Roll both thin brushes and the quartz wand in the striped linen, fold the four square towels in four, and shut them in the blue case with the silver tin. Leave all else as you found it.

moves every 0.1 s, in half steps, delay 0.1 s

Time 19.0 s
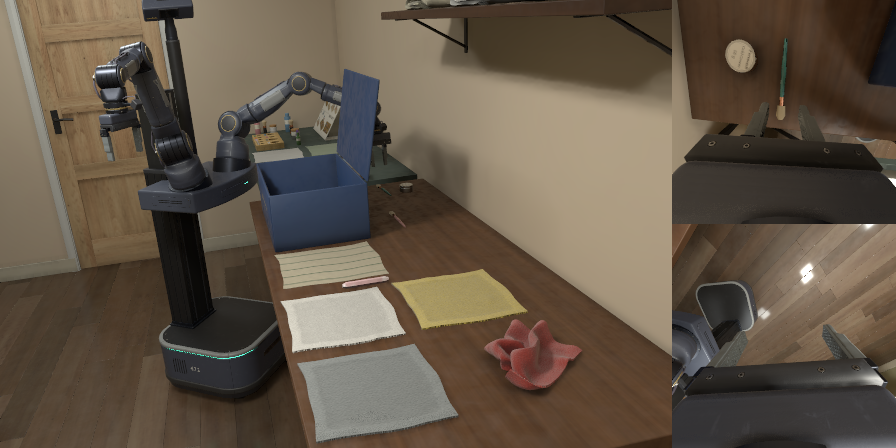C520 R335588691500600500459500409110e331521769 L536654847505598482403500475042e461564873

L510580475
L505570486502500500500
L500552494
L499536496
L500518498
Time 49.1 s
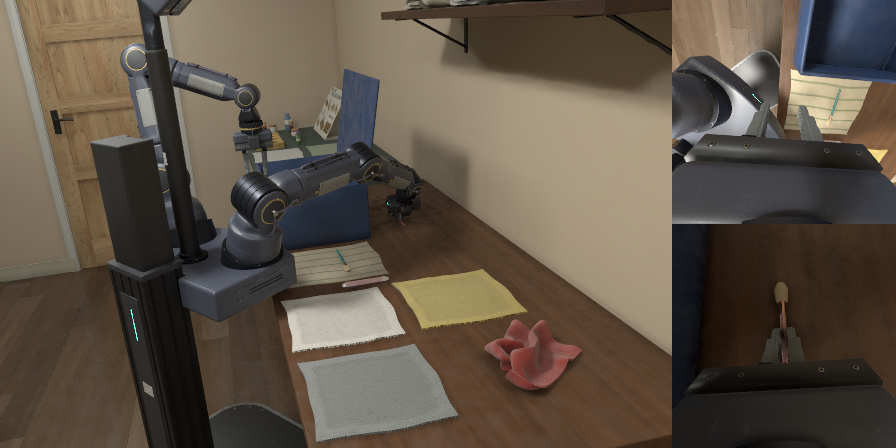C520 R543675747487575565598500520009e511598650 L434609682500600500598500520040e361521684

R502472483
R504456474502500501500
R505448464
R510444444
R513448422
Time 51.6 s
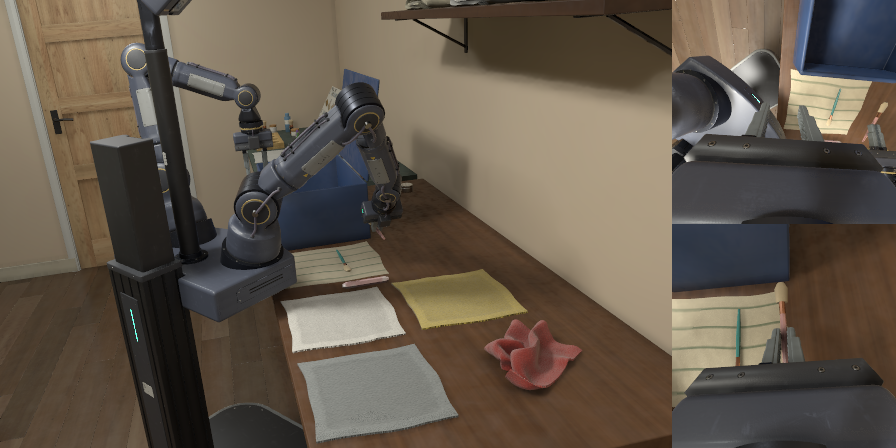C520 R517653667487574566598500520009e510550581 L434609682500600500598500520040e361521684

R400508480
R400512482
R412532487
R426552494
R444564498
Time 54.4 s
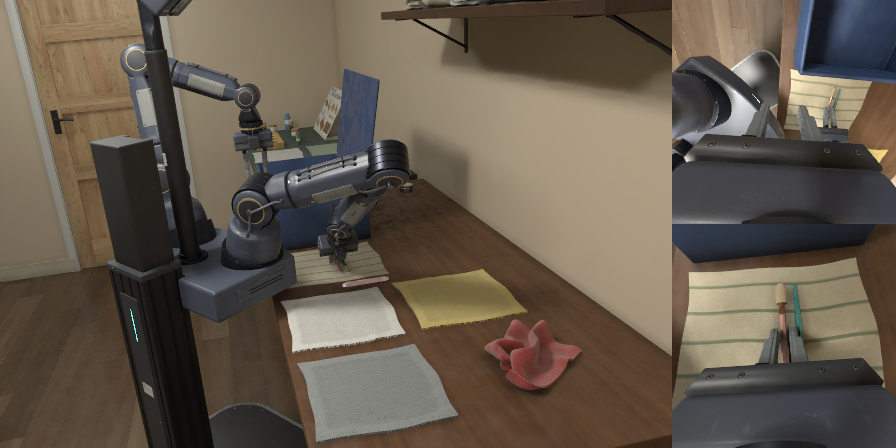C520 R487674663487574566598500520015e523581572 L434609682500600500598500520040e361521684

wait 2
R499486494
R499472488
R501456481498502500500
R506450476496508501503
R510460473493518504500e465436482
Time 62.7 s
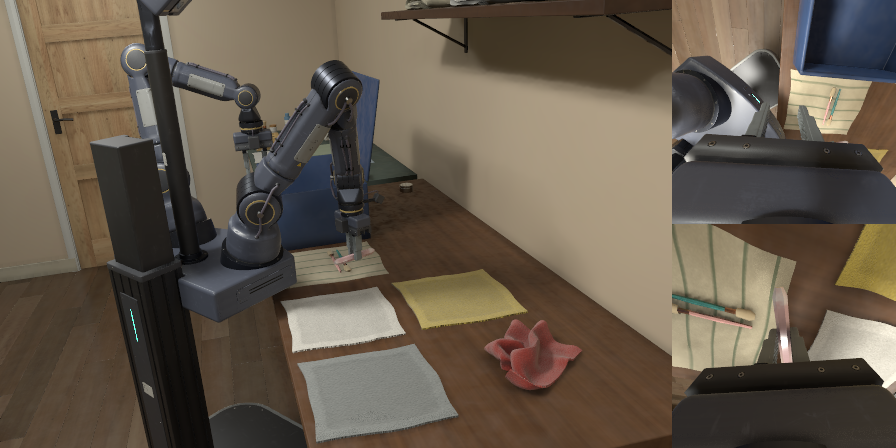C520 R502660631500600500555500417017e498538585 L434609682500600500598500520040e361521684

R479496524500468500500
R479496524500470500500
R477498524500470500500
R479498524500470500500
R479498524500468500500
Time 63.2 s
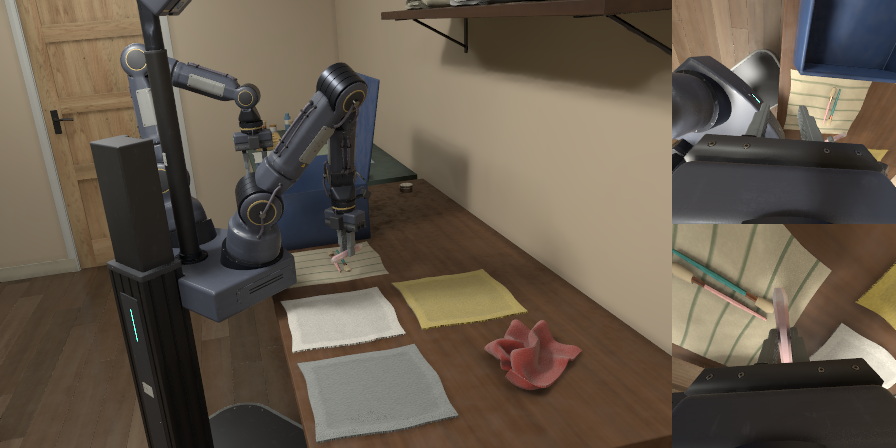C520 R496660637500600500577500436017e501540589 L434609682500600500598500520040e361521684

R479498524500468500500
R478498526500468500500
R479496524500470500500
R479496524500470500500
R479498524502468500500
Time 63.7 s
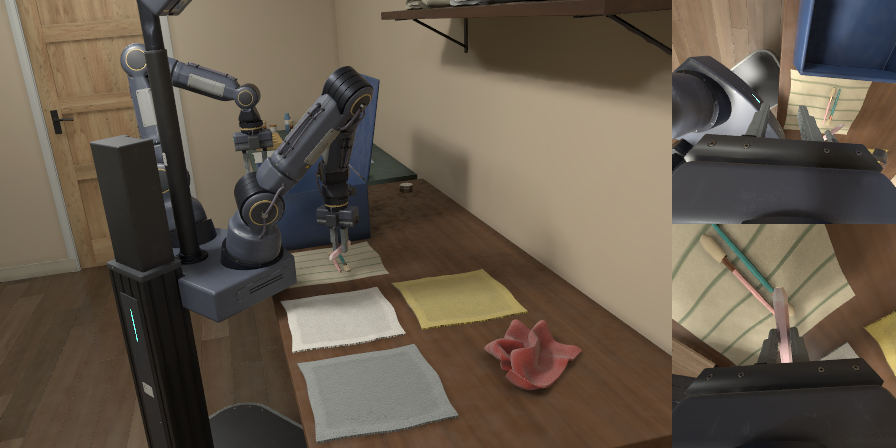C520 R491660644500600500592500460017e505542594 L434609682500600500598500520040e361521684

R480498526500468500500
R480498526500468500500
R479498524500470500500
R479498524500468500500
R477498524500470500500
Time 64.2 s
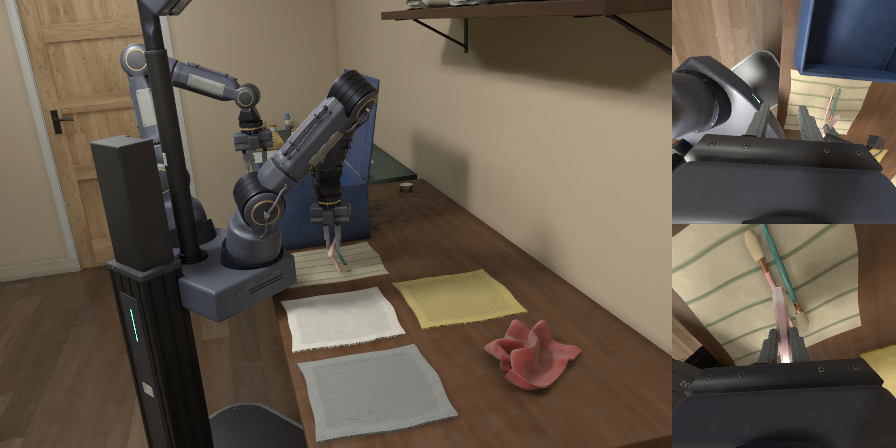C520 R487659651500600500599500488017e507545600 L434609682500600500598500520040e361521684

R478502526500470500500
R474524527500470500500
R472546530502474500500
R477558524502482500500
R486554516500490500500
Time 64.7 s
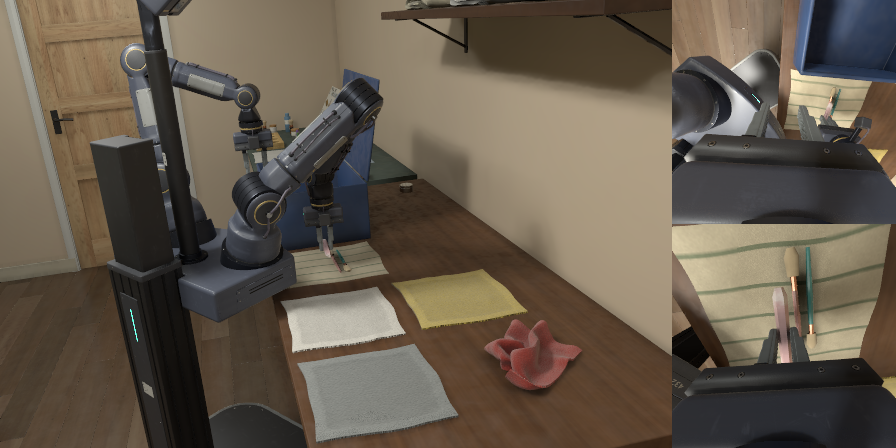C520 R481664658500600500599500515017e512552611 L434609682500600500598500520040e361521684

R493544506
R496532501
R500516498502500500500
hold
hold
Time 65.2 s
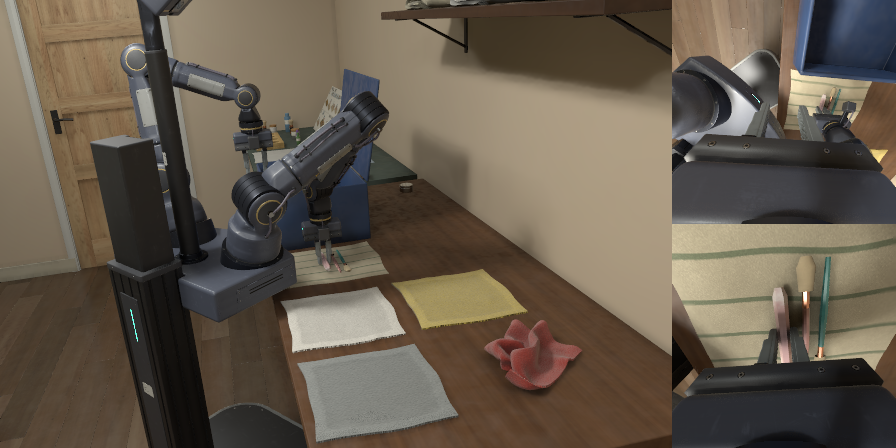C520 R479675660500600500598500520017e515560620 L434609682500600500598500520040e361521684

hold
R502498500
R504498501
R509500502
R511500501
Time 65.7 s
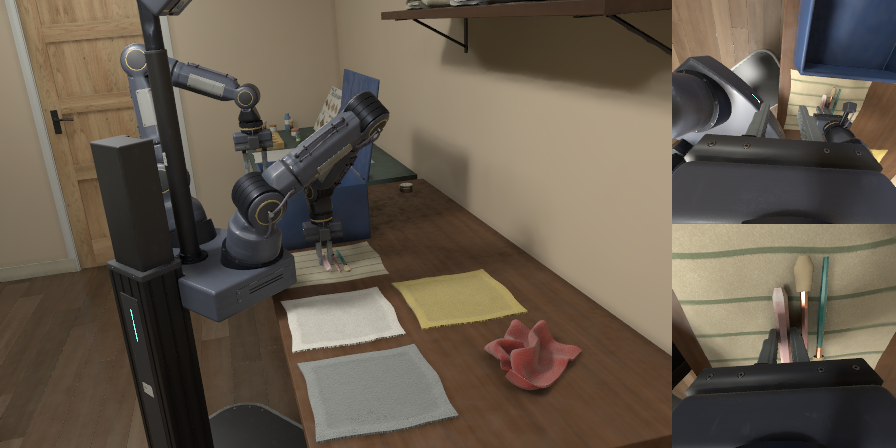C520 R480675660500600500598500520017e515560619 L434609682500600500598500520040e361521684

R508500500
R504498501500498500500
R502498501
hold
hold
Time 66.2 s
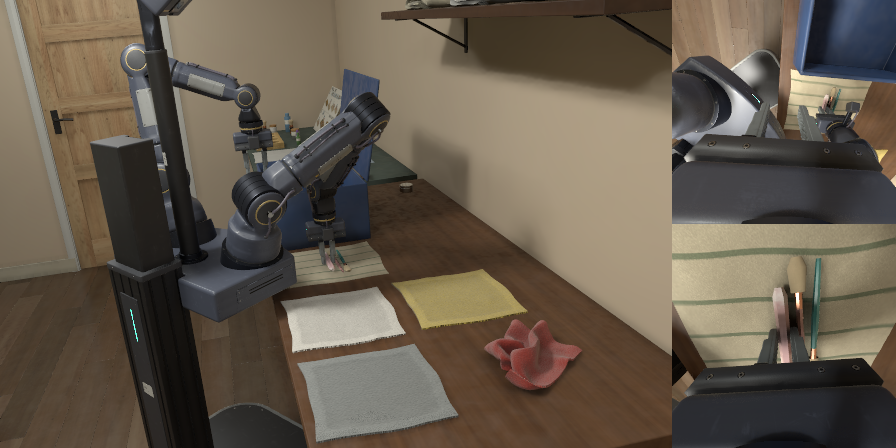C520 R482675661500600500598500520017e515560618 L434609682500600500598500520040e361521684

hold
R498500499
R498502499500500500514
R500502498500500500506
hold
hold
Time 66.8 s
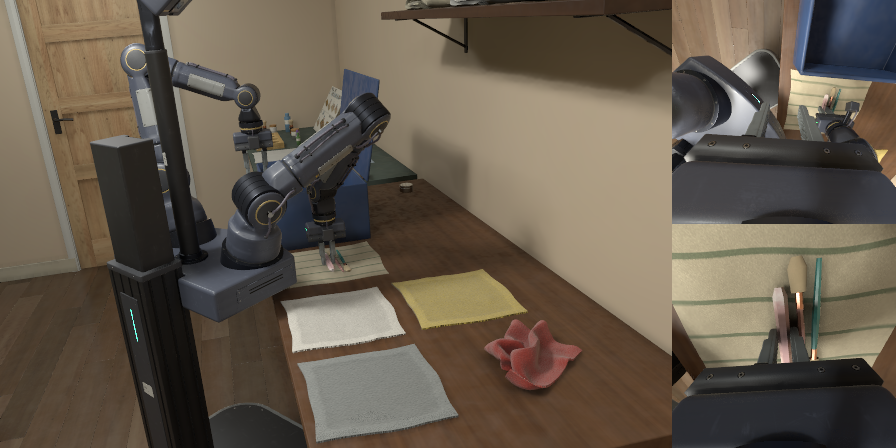C520 R482676661500600500598500520017e516561618 L434609682500600500598500520040e361521684

hold
hold
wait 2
R498486499
R498472499
R498456499
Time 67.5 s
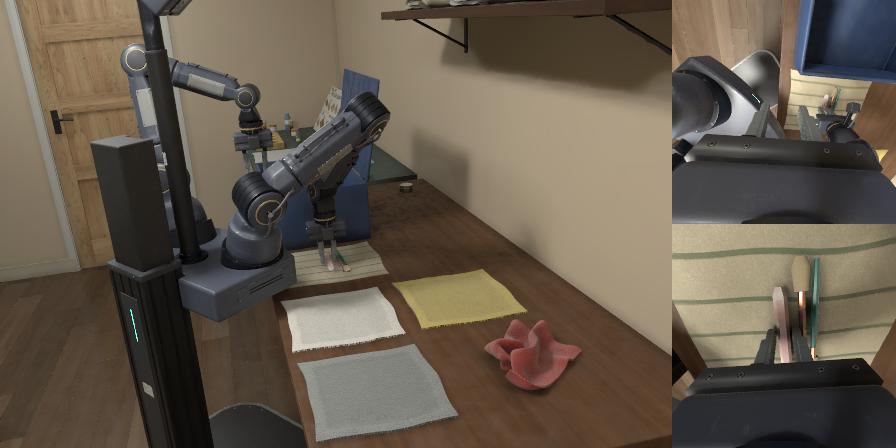C520 R482674661500600500598500520023e515560618 L434609682500600500598500520040e361521684

R504442499500500500505
R522432497
R541432492498502500509
R547440490
R543452491500500500500e516512434
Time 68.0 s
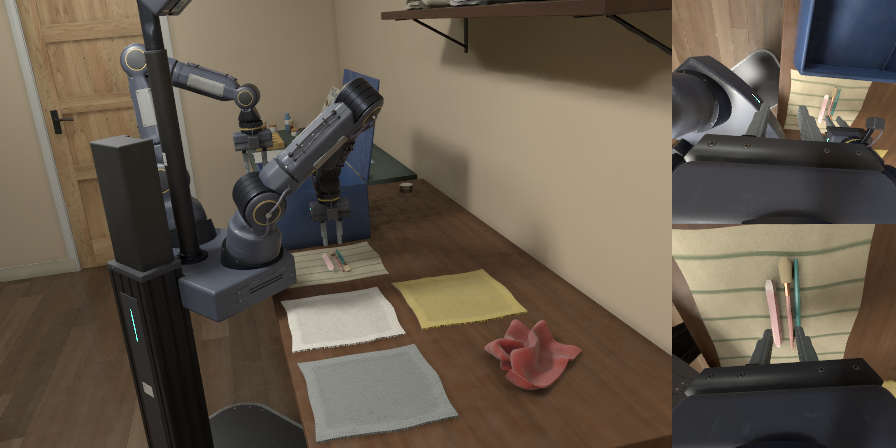C520 R488658660500600500598500519032e511550607 L434609682500600500598500520040e361521684

R533466494e540548436
R526476496e541558450
R514486498e524538473
R504494499500500498505e511514493
hold
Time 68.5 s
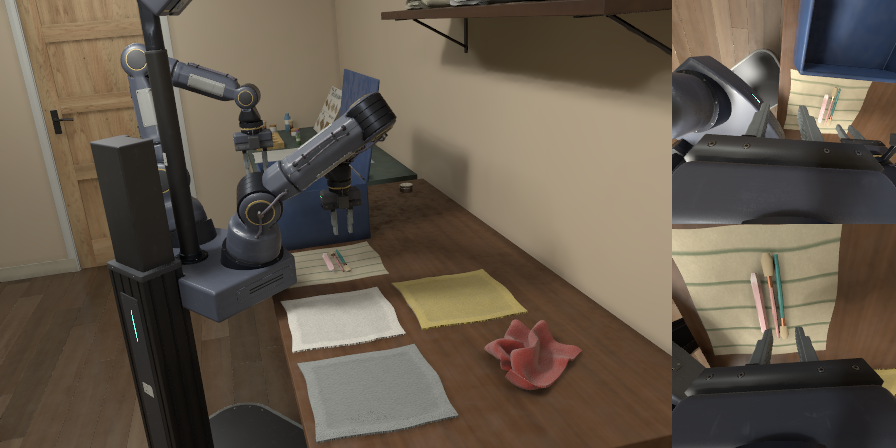C520 R495651659500600500598500520032e517557593 L434609682500600500598500520040e361521684

hold
hold
R498500500500500500497
hold
hold
hold
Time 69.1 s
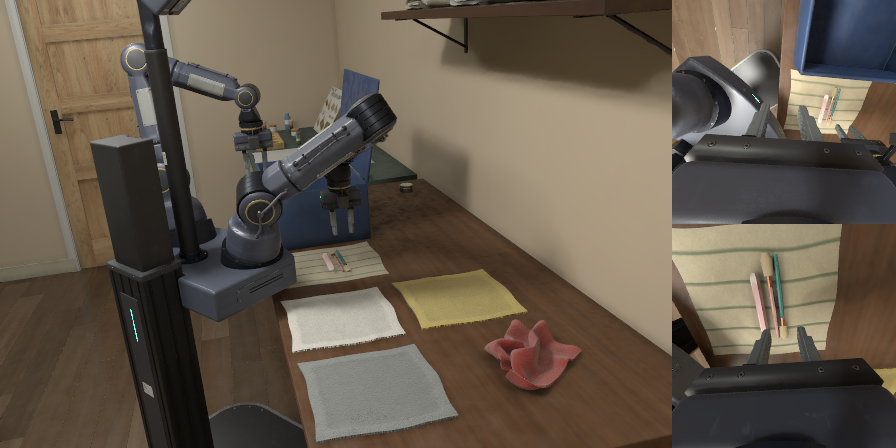C520 R495652659500600500598500520034e517557593 L434609682500600500598500520040e361521684

B499501497
B496505488
R498498499 B493510475
B489515462
B486520450
